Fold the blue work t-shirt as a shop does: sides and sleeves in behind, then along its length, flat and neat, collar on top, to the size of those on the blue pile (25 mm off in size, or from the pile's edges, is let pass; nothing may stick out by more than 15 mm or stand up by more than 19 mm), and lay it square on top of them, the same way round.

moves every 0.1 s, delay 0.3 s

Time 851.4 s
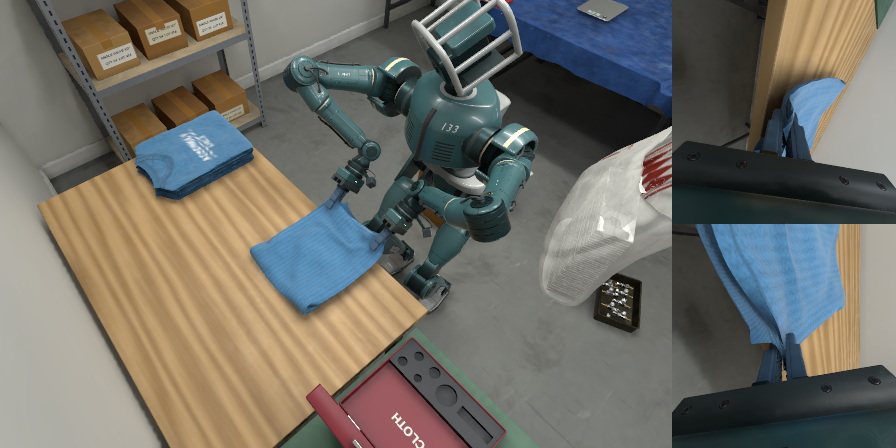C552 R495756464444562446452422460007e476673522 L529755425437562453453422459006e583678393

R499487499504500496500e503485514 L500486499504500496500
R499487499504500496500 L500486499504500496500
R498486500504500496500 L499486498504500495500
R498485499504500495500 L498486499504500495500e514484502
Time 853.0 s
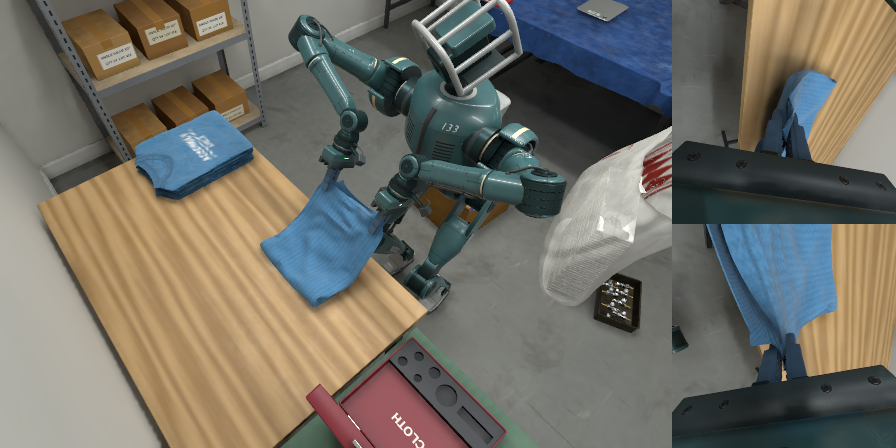C552 R493731462465586463434449444007e481656545 L527731422458586472434449444006e604658394

R498486498504500495500 L499486498504500495500
R498486499504500495500 L499487498504500495500e501495503
R499487499504500496500 L499487499504500495500
R499492500503500497500 L499492500
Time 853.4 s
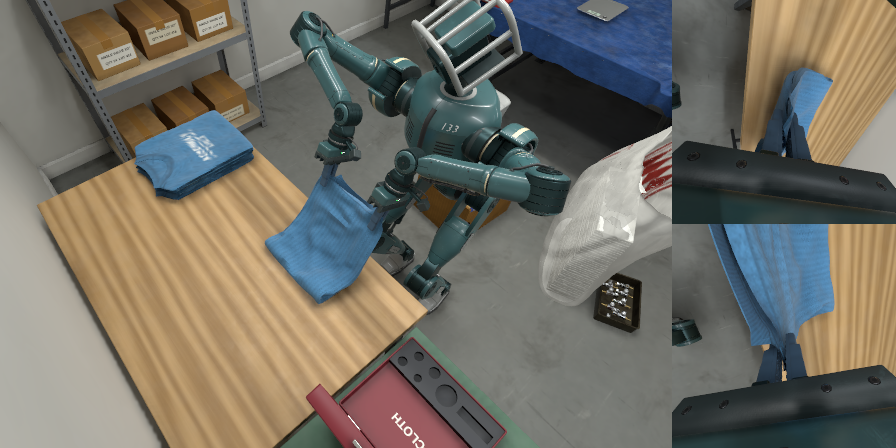C552 R492725462472591469431458441007e482655547 L526725422464590477431458441006e605657394

L500497500501500499500
hold
hold
hold
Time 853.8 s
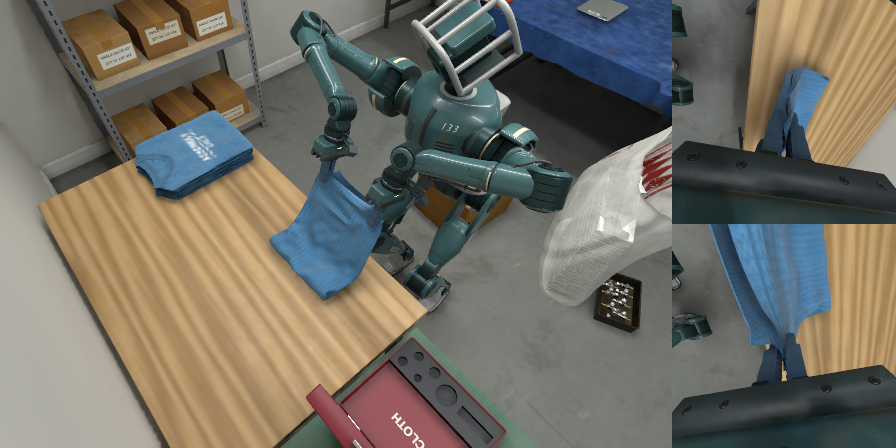C552 R492721461477593473429465439007e482654547 L525721421469593481429464440006e606656395

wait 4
R499494499502500499500 L499494499501500498500
R499489498503500497500 L498489498503500496500
R499486498504500496500 L498486498504500495500
R498486499504500496500 L499486499504500496500
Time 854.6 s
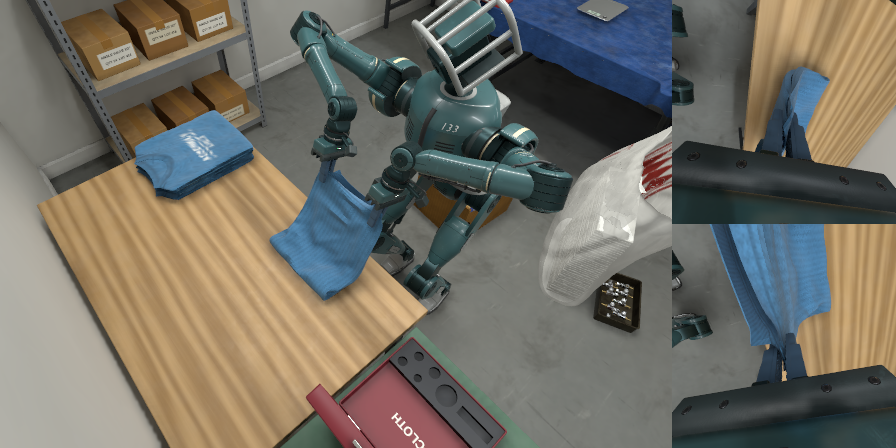C552 R491721461477594473429465439007e482654547 L525720421469593481429465440006e606656395

R498486499503500496500 L499486499503500496500
R498487499503500496500 L498486498503500496500
R498486499504500496500 L498486498504500495500
R498486498504500496500 L499487498504500495500
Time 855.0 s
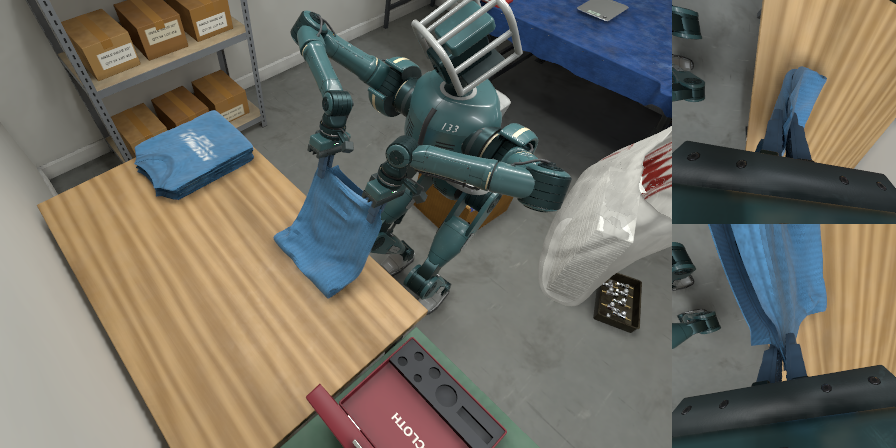C552 R491715460482596478427472438007e482654546 L525714420475596486427472438006e605655395

R498486498504500496500 L499487499503500496500
R498486498504500496500 L498486499503500496500
R499486499503500497500e504495495 L498485499503500496500
R499486499502500498500e505494496 L499486498502500497500
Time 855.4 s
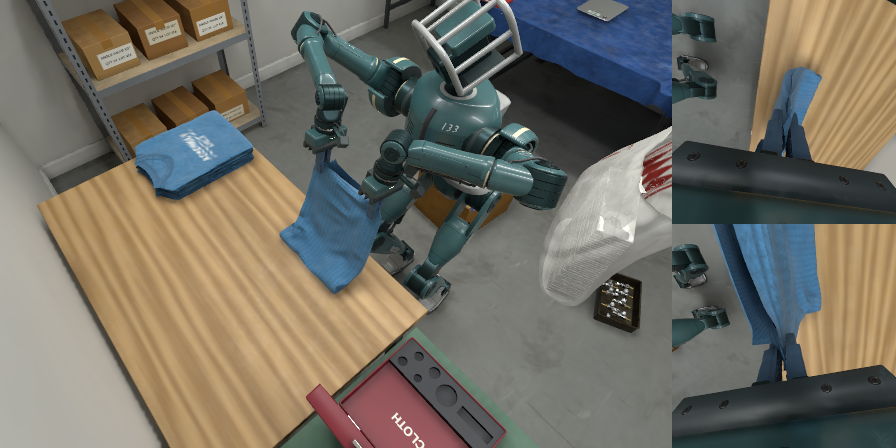C552 R490709460488598483425480436007e483653544 L524709420482598491425481437006e603655396

R498486499502500498500 L499486498502500498500
R498485498502500498500 L498485499502500498500
R498486499502501498500 L498486499502500498500
R499486499502500498500 L499486499502500498500
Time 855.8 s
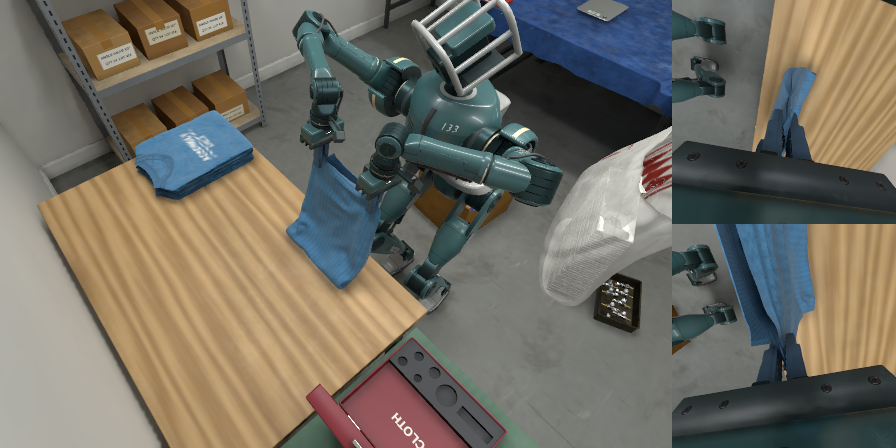C552 R489703459492599487425486436007e484652542 L523702419487599495424487436006e601654398

R499485498502500497500 L499486498502500498500
R498486498502500497500 L498486498502500497500
R498487499502500498500 L498486499
R499488500 L499487500501500499500e497493506
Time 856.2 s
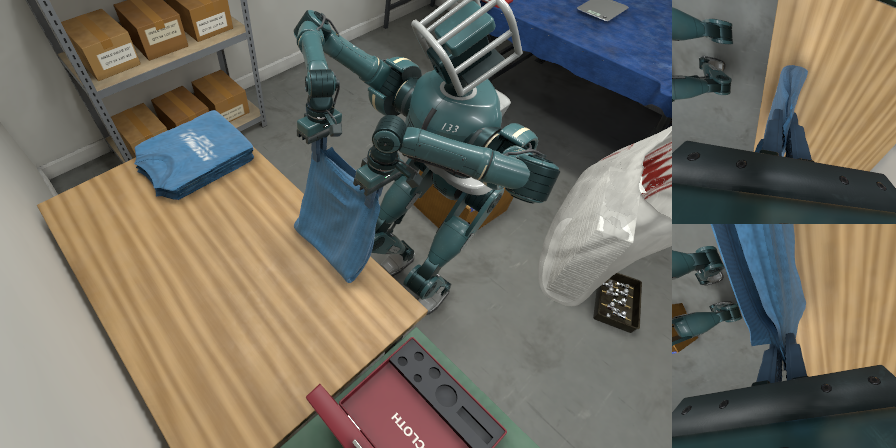C552 R488697459496599490424490435007e485650539 L522696418490599498424491436006e599653399

R499487500501500499500 L499488500501500499500
R499487500 L499488499501500498500
R498488499501500499500 L499488499
R498488500502500499500 L499488500501499499500
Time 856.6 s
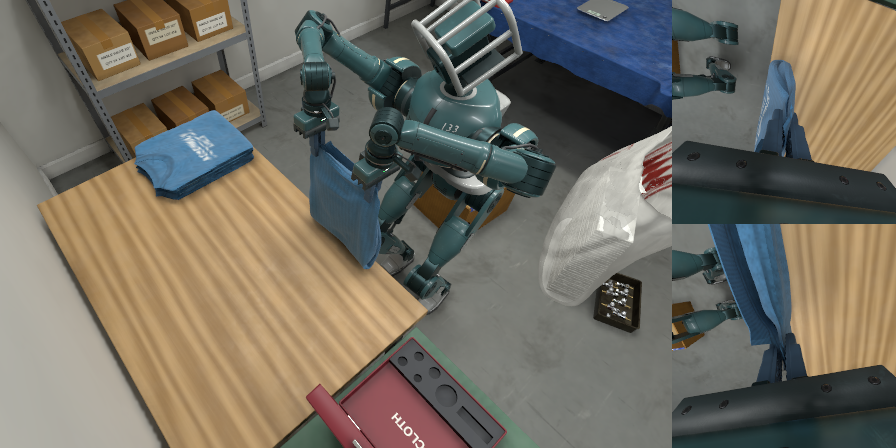C552 R488691458498600492424494435007e486649537 L522690418492600500424494435006e597651401

R497489503501499499500 L497489504
R494490506 L495490508
R492490508500499500500 L495491510500499500500
R493491508 L495491510500498500500
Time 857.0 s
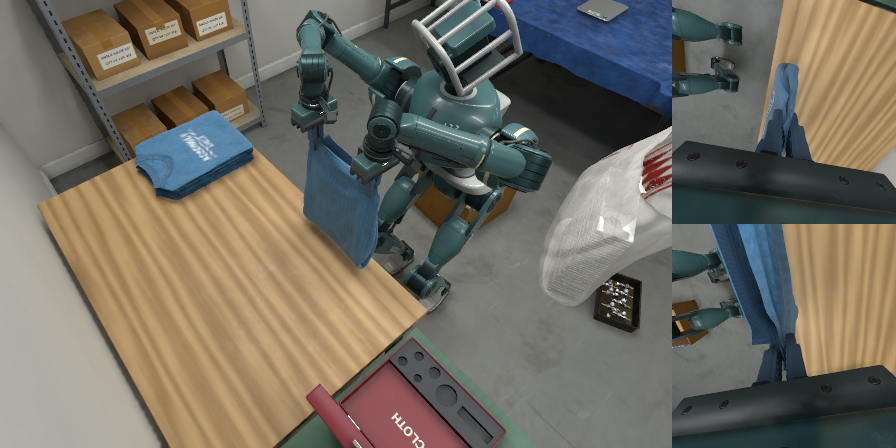C552 R487686458500600494424496435007e488648535 L521685418494600502424497435006e595649403

R494494508500498500500 L495494510
R493497508 L495497510500499500500
R493498509500499500500e500499507 L495498510500498500500
R493498508501499500500e501499507 L496497510
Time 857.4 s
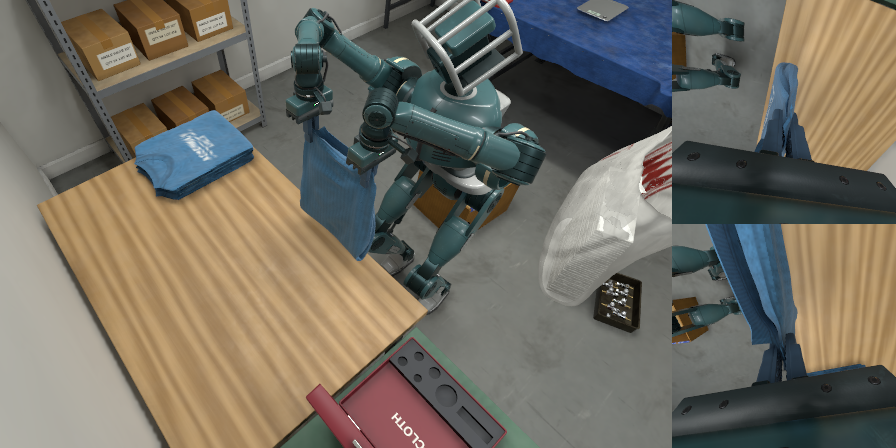C552 R484682461500600494425496434007e487648537 L519681422494600501425496434006e592648406

R493498508501498500500 L496497511500499500500
R493498508500498500500 L495498510500498500500
R493497509 L495498510
R494497509500499500500 L496498510500499500500
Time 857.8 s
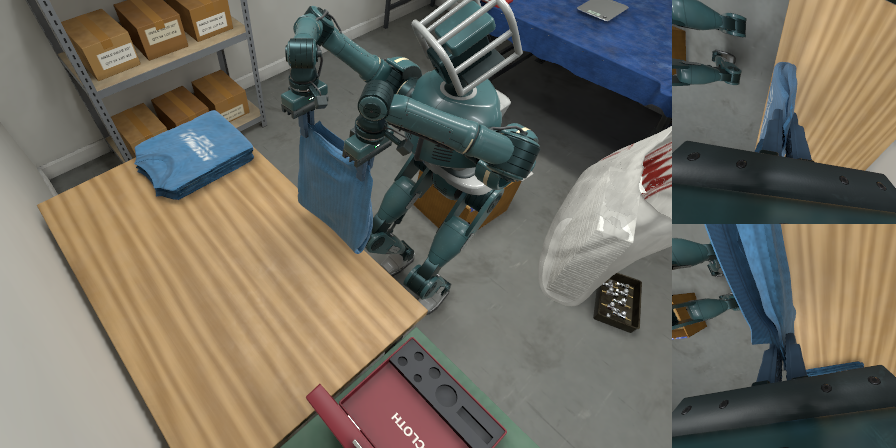C552 R481681465501600494426496432007e487648540 L517680426494600501427496432006e590647409

L497499506
R499500501 L499500502
L500500500
hold
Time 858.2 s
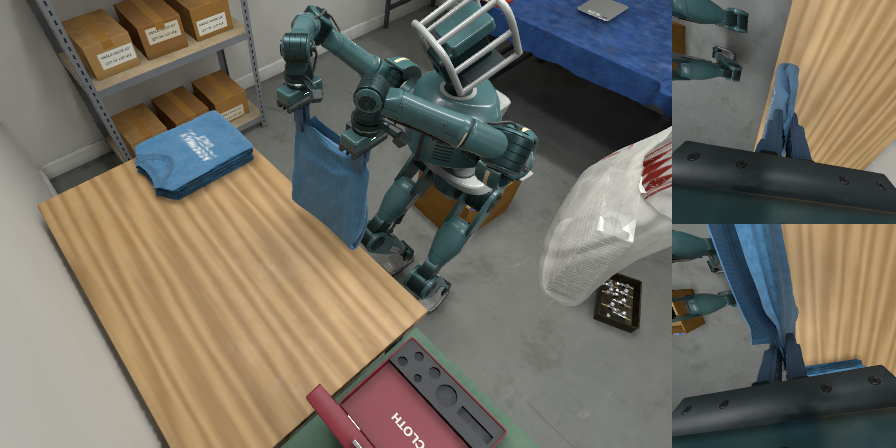C552 R478680469501600494428496431007e486649543 L515679431494600501428496431006e588646411

hold
hold
R500499500
hold
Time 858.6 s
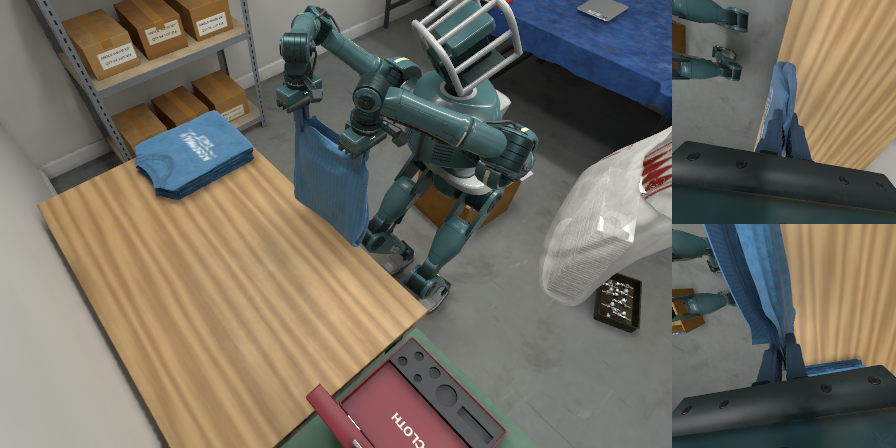C552 R478680469501600494428496431007e486649543 L515679431494600501428496431006e587646412

R500499500
hold
hold
hold
hold
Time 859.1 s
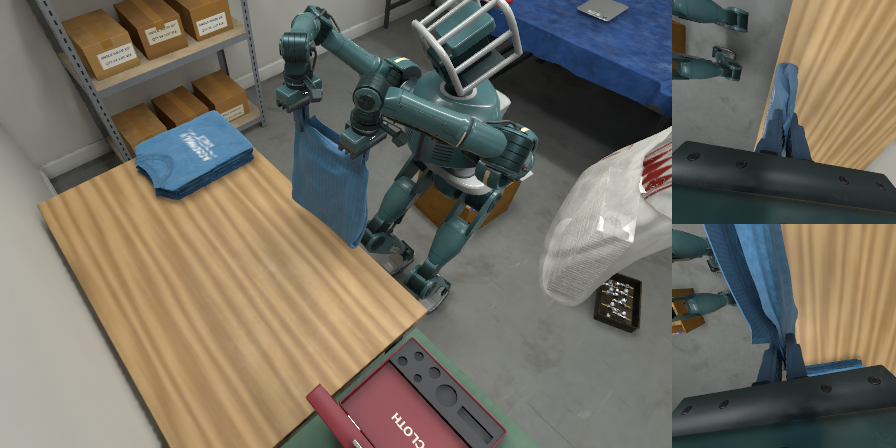C552 R478680469501600494428496431007e486649543 L515679431494600501428496431006e587646412

R500498500 L500498500
R500492500e501491500 L500492500e501490502
R500483500e501482501 L500483500e501481501
R500476501e500477500 L501476500e500477501
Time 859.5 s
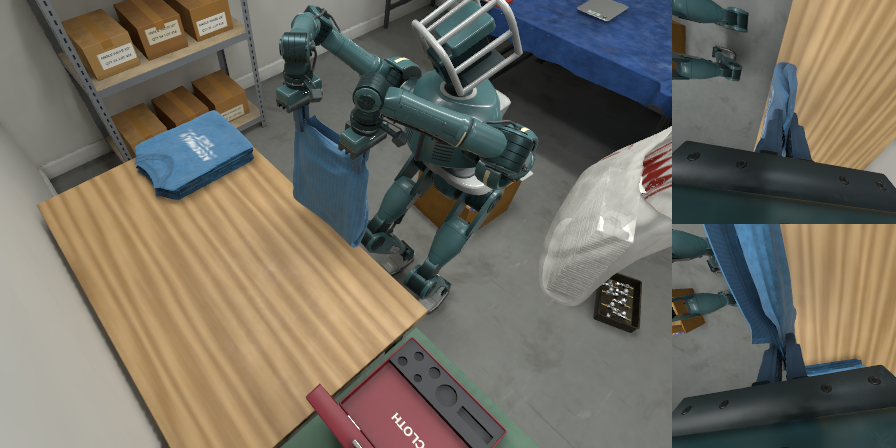C552 R478680469501600494428496431007e486649543 L515679431494600501428496431006e587646412

R500474500e501478499 L501474500e499478501
R500476500e501478499 L500475500e499479502
R500478500e500479500 L500479500e499479501
R500484500e498481501 L500485500e500480498
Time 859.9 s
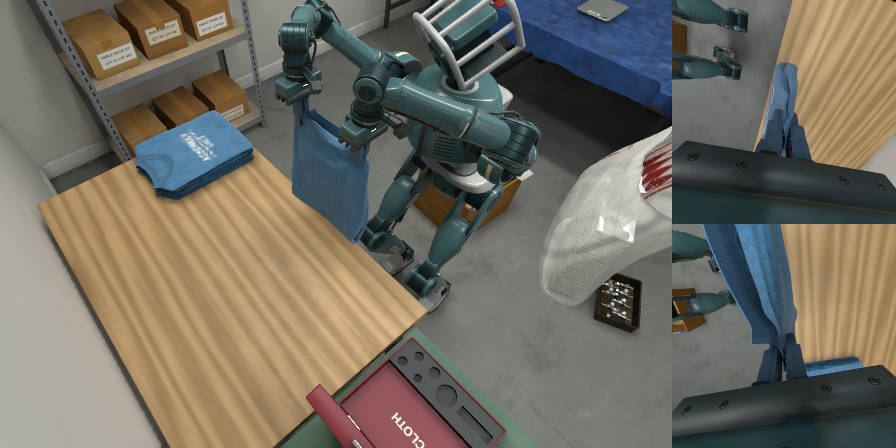C552 R478673469501600494428496431007e487642543 L515673431494600501428496431006e587639412

R500493500e498488502 L500492500e501487497
hold
hold
hold
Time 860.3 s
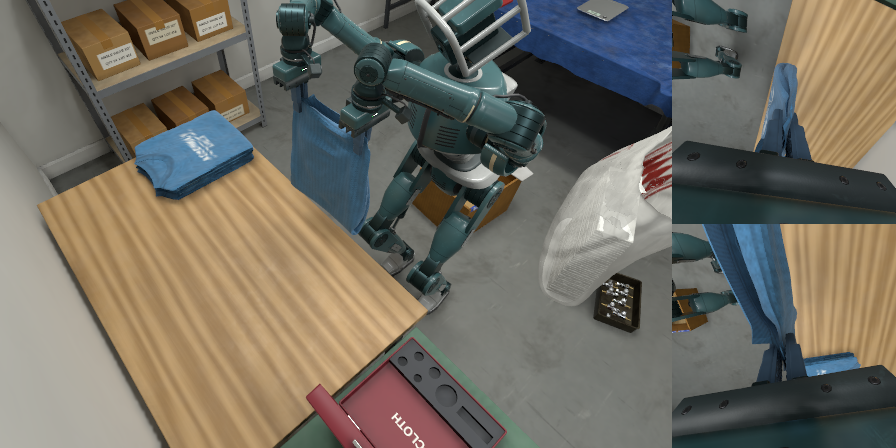C552 R478664469501600494428496431007e487633543 L515663431494600501428496431006e587630413

hold
hold
R500499500
hold
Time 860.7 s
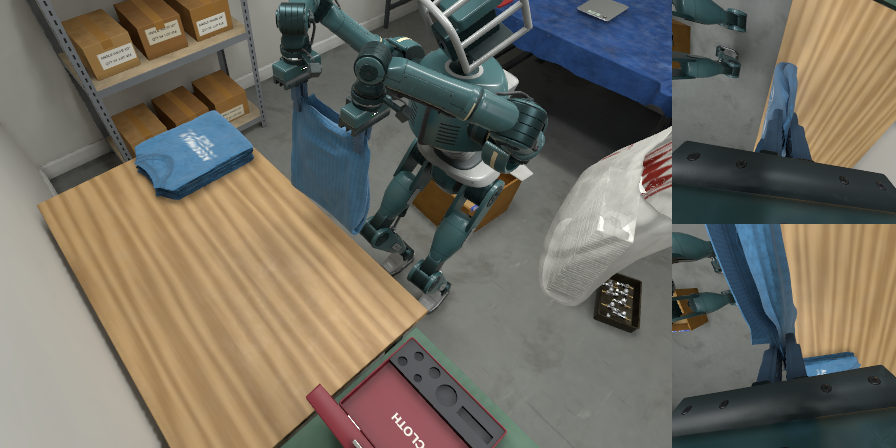C552 R478664469501600494428496431007e486632543 L515663431494600501428496431006e587629412

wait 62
R500498500 L500499500
R500494500e500494500 L500494500e500494500
R500488500e500488501 L500488500e500488500
R501487501e500487501 L500487500e500487500
R500493501e500493501 L500493500e500493500
